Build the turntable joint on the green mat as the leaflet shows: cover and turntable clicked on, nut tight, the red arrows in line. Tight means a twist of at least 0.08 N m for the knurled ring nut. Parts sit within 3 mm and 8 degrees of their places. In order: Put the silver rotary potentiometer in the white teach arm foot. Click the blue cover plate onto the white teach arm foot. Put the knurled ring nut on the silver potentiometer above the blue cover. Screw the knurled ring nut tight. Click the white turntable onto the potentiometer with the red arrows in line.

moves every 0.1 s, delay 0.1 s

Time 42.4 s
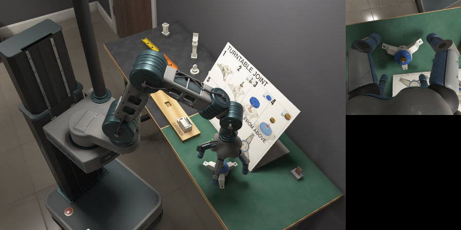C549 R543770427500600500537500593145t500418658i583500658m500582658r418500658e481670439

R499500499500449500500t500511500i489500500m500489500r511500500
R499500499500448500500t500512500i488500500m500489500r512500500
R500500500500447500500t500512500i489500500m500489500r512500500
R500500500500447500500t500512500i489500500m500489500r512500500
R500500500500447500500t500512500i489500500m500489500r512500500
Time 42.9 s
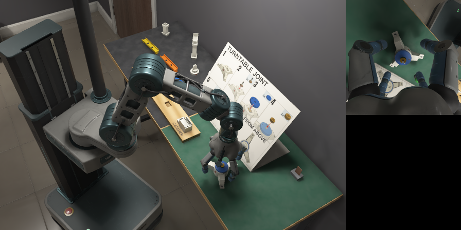C549 R543770427500600500460500591113t500435658i568500658m500567658r433500658e480671436

R500500500500454499500t500512500i489500500m500489500r512500500
R500500500500473499500t500512500i488500500m500488500r512500500
R500500500500491500500t500512500i488500500m500488500r512500500
Rt500512500i488500500m500488500r512500500
Rt500513500i487500500m500487500r513500500
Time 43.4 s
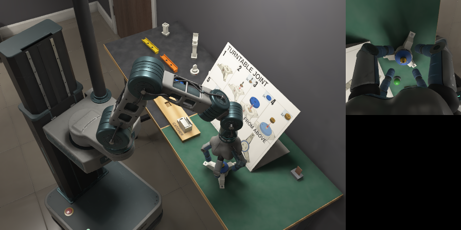C549 R543770427500600500409500541077t500454658i551500658m500551658r451500658e480671434

Rt500513500i487500500m500487500r513500500
Rt500513500i487500500m500487500r513500500
Rt500506500i487500500m500487500r513500500
Rt500503499i490500499m500491499r505500499
Rt500508497i490500496m500490496r510500496
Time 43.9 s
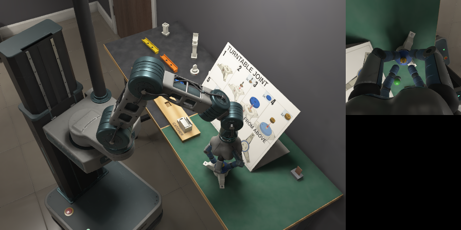C549 R543770427500600500409500542035t500475658i530500658m500530658r472500658e480671434

Rt500503500i495500500m500495500r504500500
Rt500505498i491500496m500490496r510500496
Rt500498501i502500501m500502501r498500501
Rt500503499i496500499m500496499r504500499
Rt500498501i504500502m500504502r496500502
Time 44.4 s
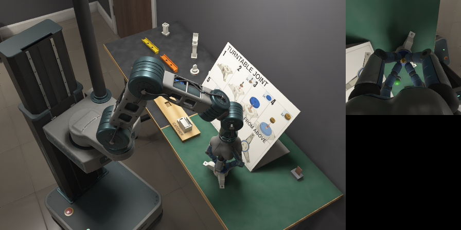C549 R543770427500600500409500542019t500481656i519500655m500519655r481500655e480671434

Rt500502499i497500499m500497499r503500499
Rt500497502i502500502m500502502r498500502
Rt500498501
hold
Rt500502500i498500500m500498500r501500500
Rt500505500i495500500m500494500r505500500
R500501499500502500500i495500500
R500502500500507500500t500505500i495500500m500495500r505500500
R500502500500514500500t500505500i495500500m500494500r505500500
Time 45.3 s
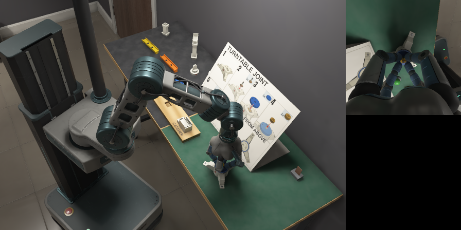C549 R543770427500600500410500543015t500483657i517500658m500517658r482500658e480671434

R500502501500529500500t500499500i495500500m500499500r503500500
R500502500500545500500t500502498i496500497m500495497r504500497
R500502500500554500500t500504497i494500496m500493495r506500496
R500501500500556500500m500493496
R500501500500557500500m500494497
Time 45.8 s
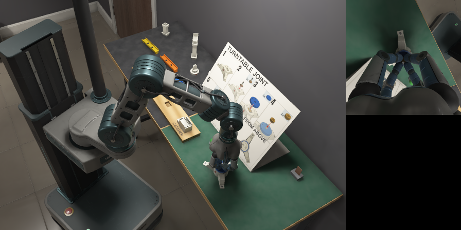C549 R543771427500600500441500581011t500484657i515500658m500515658r484500657e480671435

R500501500500557500500t500503499
R500501500500556501500
R500501500500556501500
R500501500500557500500
R500501500500557500500
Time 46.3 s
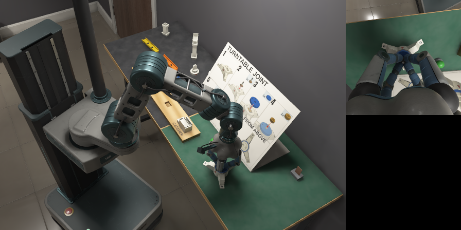C549 R543771427500600500547500588010t500485657i515500657m500514657r485500657e481670439

R500501499500557500500e504499511
R500501499500556500500
R500501500500556500500
R500501499500557500500
R500501500500557500500
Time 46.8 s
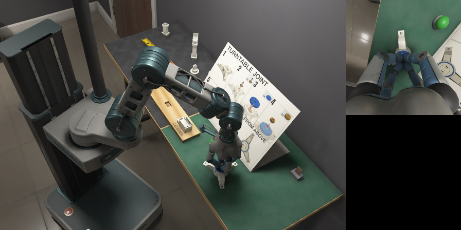C549 R543771427500600500599500516010t500485657i515500657m500514657r485500657e483670443

R500501500500556500500
R500501500500556500500
R500501499500557500500
R500500499500557500500
R499500500500556500500
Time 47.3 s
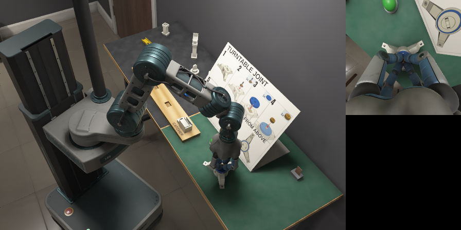C549 R543771427500600500557500418010t500485657i515500657m500514657r485500657e484670447

R499501500500556500500
R500501500500557500500
R500501500500557500500
R500500500500556500500
R500500500500556500500
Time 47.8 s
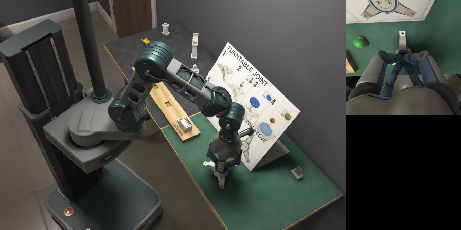C549 R543771427500600500459500409010t500485657i515500657m500514657r485500657e485671451

R500500500500556500500
R500500500500556500500
R500500500500556500500
R500501500499540500500
R500501500499518500500
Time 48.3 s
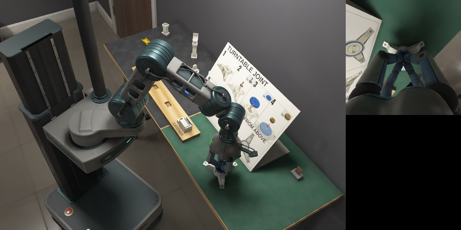C549 R543771427500600501401500487010t500485657i514500657m500514657r486500656e486671453

R500501500500504500500
Ri495499498m500495498r504499499
hold
Rt500502499i497500499m500497499r502500499
R500500500500498500500t500501500i499500500m500499500r501500500
R500500500500495500500t500498500i502500500m500502500r498500500
